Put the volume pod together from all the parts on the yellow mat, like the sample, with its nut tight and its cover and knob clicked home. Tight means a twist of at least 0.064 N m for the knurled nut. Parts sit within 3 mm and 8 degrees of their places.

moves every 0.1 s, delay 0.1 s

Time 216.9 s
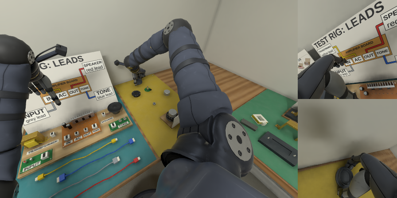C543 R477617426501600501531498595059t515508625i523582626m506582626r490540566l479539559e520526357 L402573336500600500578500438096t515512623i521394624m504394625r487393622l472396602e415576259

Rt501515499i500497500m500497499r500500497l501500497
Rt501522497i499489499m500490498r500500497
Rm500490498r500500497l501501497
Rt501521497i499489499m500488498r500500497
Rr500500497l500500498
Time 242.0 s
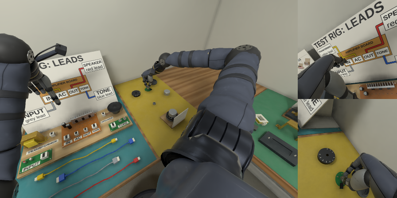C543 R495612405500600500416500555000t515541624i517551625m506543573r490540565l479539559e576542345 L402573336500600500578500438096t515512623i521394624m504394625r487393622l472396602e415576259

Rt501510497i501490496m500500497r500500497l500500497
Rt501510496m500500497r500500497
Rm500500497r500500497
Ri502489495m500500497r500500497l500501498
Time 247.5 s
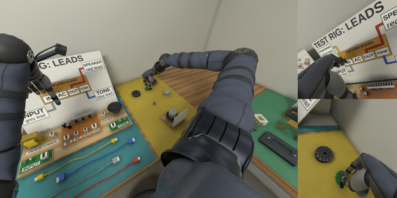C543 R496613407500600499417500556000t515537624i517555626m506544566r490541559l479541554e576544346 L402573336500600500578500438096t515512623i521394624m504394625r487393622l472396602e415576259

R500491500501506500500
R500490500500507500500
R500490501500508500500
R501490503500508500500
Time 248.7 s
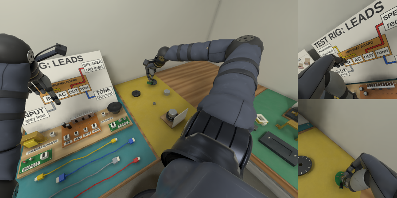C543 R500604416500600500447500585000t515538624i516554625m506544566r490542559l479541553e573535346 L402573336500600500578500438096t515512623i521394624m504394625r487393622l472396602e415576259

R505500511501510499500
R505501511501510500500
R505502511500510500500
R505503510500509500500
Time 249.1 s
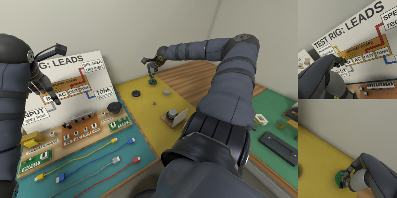C543 R502605420500600500459500591000t515538624i516554625m506544566r490542559l479541553e571534347 L402573336500600500578500438096t515512623i521394624m504394625r487393622l472396602e415576259

R505503510500509500500
R504503509501508500500
R504504507501508500500
R503505505500507500500
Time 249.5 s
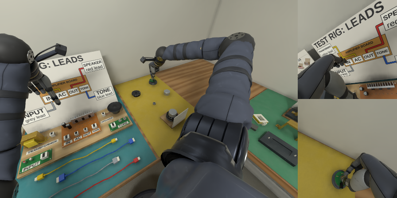C543 R504606424500600500471500596000t515538624i516554625m506544566r490542559l479541553e568534349 L402573336500600500578500438096t515512623i521394624m504394625r487393622l472396602e415576259

R502505503500506500500
R500504501
R500502500500501500500
hold
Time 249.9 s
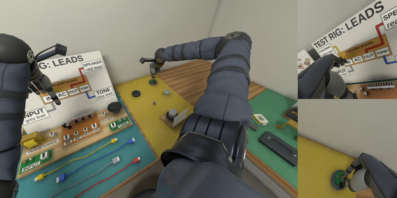C543 R504608425500600500478500598000t515538624i516554625m506544566r490542559l479541553e566533350 L402573336500600500578500438096t515512623i521394624m504394625r487393622l472396602e415576259

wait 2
R500500500500501500500
hold
R501500501500501500500
R501500501500502500500
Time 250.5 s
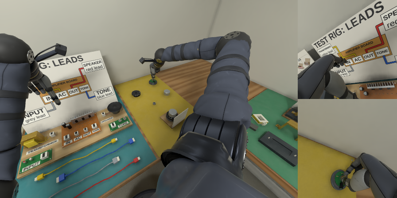C543 R504608425500600500479500598000t515538624i516554625m506544566r490542559l479541553e566533350 L402573336500600500578500438096t515512623i521394624m504394625r487393622l472396602e415576259

hold
hold
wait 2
R500500500
R500501500
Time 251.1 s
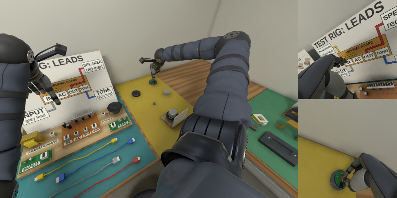C543 R505609426500600500481500598000t515538624i516554625m506544566r490542559l479541553e565533350 L402573336500600500578500438096t515512623i521394624m504394625r487393622l472396602e415576259

hold
R500501500
R500501500
R500502500
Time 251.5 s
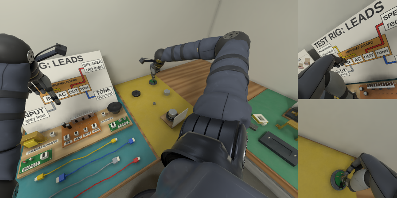C543 R505609426500600500481500598000t515538624i516554625m506544566r490542559l479541553e565533350 L402573336500600500578500438096t515512623i521394624m504394625r487393622l472396602e415576259

hold
R500501500
R500501500
hold
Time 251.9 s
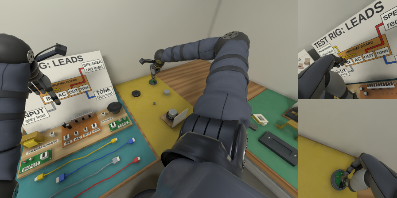C543 R505610426500600500481500598000t515538624i516554625m506544566r490542559l479541553e565533350 L402573336500600500578500438096t515512623i521394624m504394625r487393622l472396602e415576259

hold
R500501499
hold
hold
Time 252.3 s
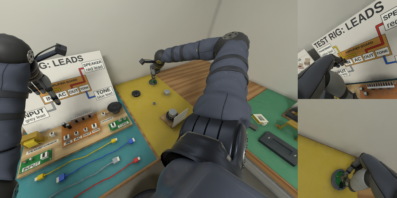C543 R505610426500600500481500598000t515538624i516554625m506544566r490542559l479541553e565533350 L402573336500600500578500438096t515512623i521394624m504394625r487393622l472396602e415576259

R499500500
hold
R500501499
hold
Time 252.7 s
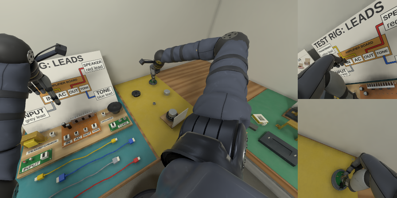C543 R505611426500600500481500598000t515538624i516554625m506544566r490542559l479541553e565533350 L402573336500600500578500438096t515512623i521394624m504394625r487393622l472396602e415576259

R500501499
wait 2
Rt500504499i501496499
Rt500501500i500499500
Rt500499500i500501500
Rt500498500i499502500
Rt501497500i500503500
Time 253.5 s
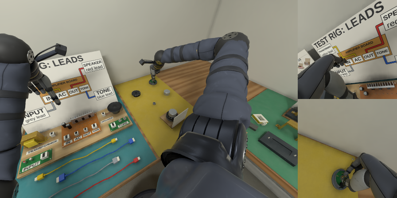C543 R505611426500600500481500598000t515536624i516555626m506544566r490542559l479541553e565534350 L402573336500600500578500438096t515512623i521394624m504394625r487393622l472396602e415576259

Rt500496500i499504500
Rt500494500i499509500m500500502r500499503l500499502
Rt500495500r500498503l500498503
Rt500496500m500498505r500498504l500498503
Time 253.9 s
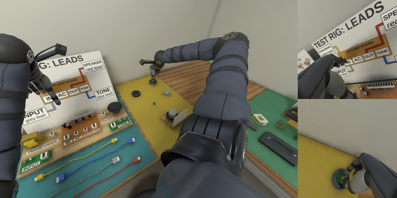C543 R505611425500600500481500598006t515531624i515562625m506545567r490541561l479540555e565534350 L402573336500600500578500438096t515512623i521394624m504394625r487393622l472396602e415576259

Rr500499503l500499503
Rm500499504
Rr500500502
Rm500501502l500500502
Rr500501502
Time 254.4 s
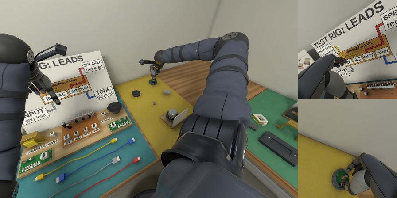C543 R505611426500600500481500598011t515528624i515565626m507543573r490540565l478539559e565534350 L402573336500600500578500438096t515512623i521394624m504394625r487393622l472396602e415576259

hold
R500499500
R500495500
R500489500500502500500
R500485499
R499484497500503500500
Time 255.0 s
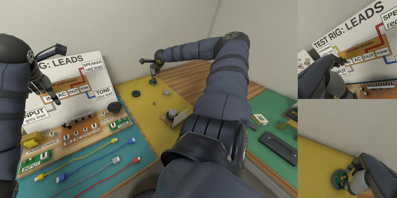C543 R505608426500600500482500598011t515528624i515565626m507544574r490541566l478539560e565532350 L402573336500600500578500438096t515512623i521394624m504394625r487393622l472396602e415576259

R496483495500503500500
R493483492500503500500
R490486488500504500500
R488490485500504500500
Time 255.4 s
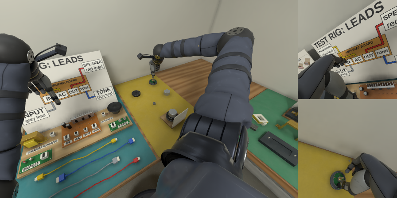C543 R503602424500600500486500599011t515528624i515565626m507544574r490541566l478539560e566530349 L402573336500600500578500438096t515512623i521394624m504394625r487393622l472396602e415576259

R487494483500504499500
R485496482500504499500
R484498480499504500500
R483498479499504501500
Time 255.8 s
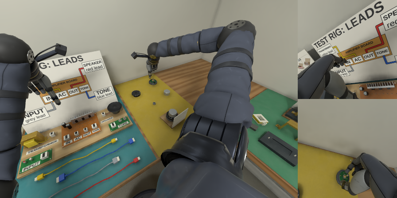C543 R497599417501600501492500600011t515528624i515565626m507544574r490541566l478539560e563525348 L402573336500600500578500438096t515512623i521394624m504394625r487393622l472396602e415576259

R483499479500504500500
R483500480500504500500
R483502480500504500500
R484504481500504500500
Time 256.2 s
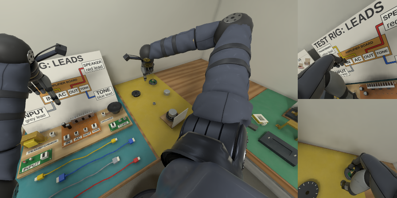C543 R490598408500600500498500600011t515528624i515565626m507544574r490541566l478539560e558521349 L402573336500600500578500438096t515512623i521394624m504394625r487393622l472396602e415576259

R485505483500504500500
R486506483499504500500
R485506484499503500500
R485507485500503500500e480492502
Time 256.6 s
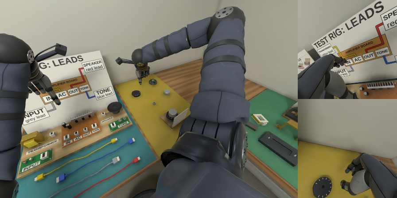C543 R484601400500600500504500600011t515528624i515565626m507544574r490541566l478539560e552518350 L402573336500600500578500438096t515512623i521394624m504394625r487393622l472396602e415576259

R488508486500503500500
R490508487500503500500
R492509490500503500500
R494509492
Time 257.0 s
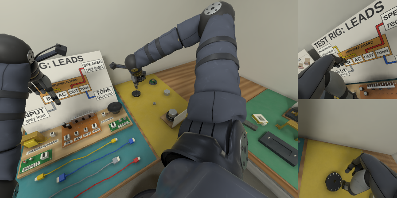C543 R478604394500600500509500600011t515528624i515565626m507544574r490541566l478539560e544516351 L402573336500600500578500438096t515512623i521394624m504394625r487393622l472396602e415576259

hold
R499502498
hold
hold
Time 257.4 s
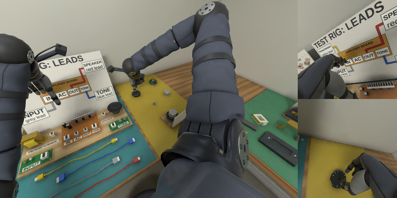C543 R477606392500600500510500599011t515528624i515565626m507544574r490541566l478539560e541516351 L402573336500600500578500438096t515512623i521394624m504394625r487393622l472396602e415576259

hold
Rt500496501i500506501m499500505
Rt500483503i499519502m499502520
Rt500472502i505531501m498523542
Rt500466498i506530498m499555545
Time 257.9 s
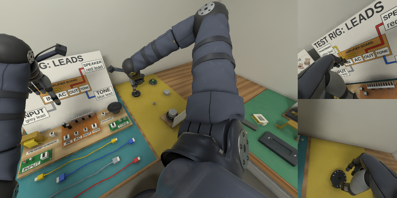C543 R476607392500600500510500599027t515518626i515578628m506543587r490541566l478539560e541516351 L402573336500600500578500438096t515512623i521394624m504394625r487393622l472396602e415576259

Rt500475496i507521496m501553529
Ri505510497m502538509
Rm502517500
hold
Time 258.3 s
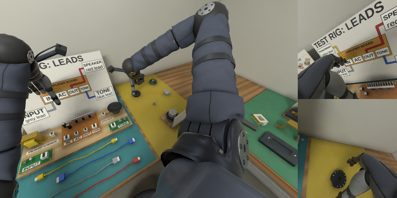C543 R476607392500600500510500599096t515489623i522601626m506600626r490541566l478539560e541516351 L402573336500600500578500438096t515512623i521394624m504394625r487393622l472396602e415576259

Rt500504501i501498500m500496499
R500502501t500511502i501490500m500489500
R500504501500501500500t500514501m500488500
R499505501t500512500m500488500
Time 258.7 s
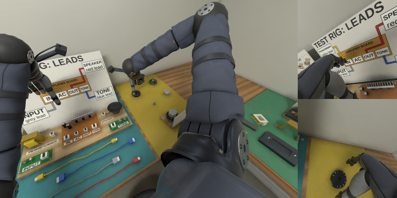C543 R477607392500600500511500599080t515498625i524592626m506595625r490541566l478539560e540516352 L402573336500600500578500438096t515512623i521394624m504394625r487393622l472396602e415576259

R499505501t500508500m500495500
R500506500t500504500i500497500m500496500
R500506500t500502500i500496500
R500506500t500500499i499500500m500499500
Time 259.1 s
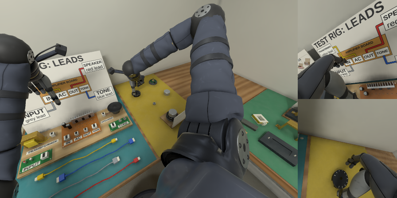C543 R476610393500600500511500599069t515506625i524590626m506589625r490541566l478539560e540517352 L402573336500600500578500438096t515512623i521394624m504394625r487393622l472396602e415576259

R500505500500500501500t500505500i499499500m500497500r500500498l501500498
R500505499t500501500i500498500m500499500r499500500l501500500
R501506499t500499500
R500506500t500498500r500500501l500500501
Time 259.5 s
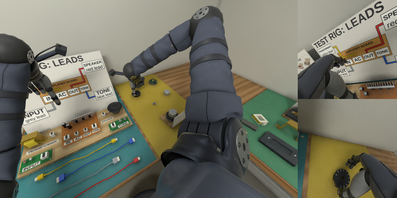C543 R476612393500600500511500599064t515508624i524588626m506587625r490540566l479539559e539518353 L402573336500600500578500438096t515512623i521394624m504394625r487393622l472396602e415576259

R500505500
R500505500
R500505499
R500504500
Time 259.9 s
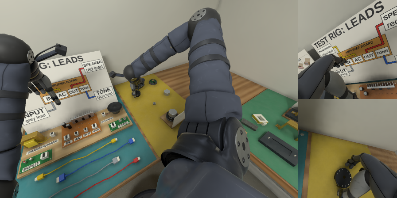C543 R476615393500600500511500599065t515506624i524587626m506587625r490540566l479539560e538519353 L402573336500600500578500438096t515512623i521394624m504394625r487393622l472396602e415576259

hold
R500501500
hold
hold
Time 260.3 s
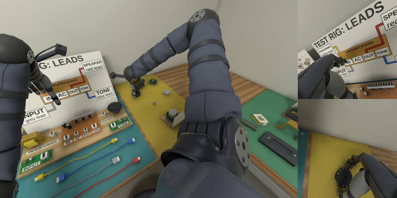C543 R476616393500600500511500599065t515506624i524587626m506587625r490540566l479539560e538520354 L402573336500600500578500438096t515512623i521394624m504394625r487393622l472396602e415576259

R500501500
hold
R500502500
hold
R499501500
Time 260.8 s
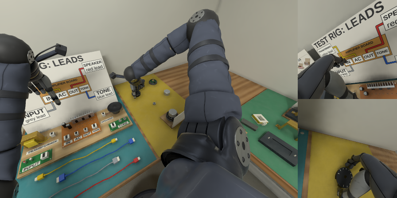C543 R476616393500600500511500599065t515506624i524587626m506587625r490540566l479539560e538520354 L402573336500600500578500438096t515512623i521394624m504394625r487393622l472396602e415576259

hold
R500501499
Rm500501500
hold
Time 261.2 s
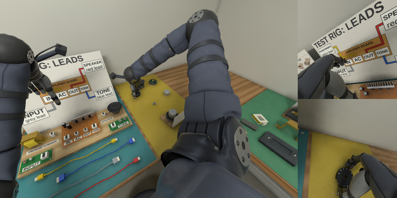C543 R476616393500600500511500599065t515506624i524587626m506587625r490540566l479539560e537520354 L402573336500600500578500438096t515512623i521394624m504394625r487393622l472396602e415576259

hold
Rt500508500i500492500m500492500
Rt500502500i500499500m500499500
Rt500507500i500498500m500496500r500500498l500500499
R500501500t501512499i499496499m500493499r500500497l500500497
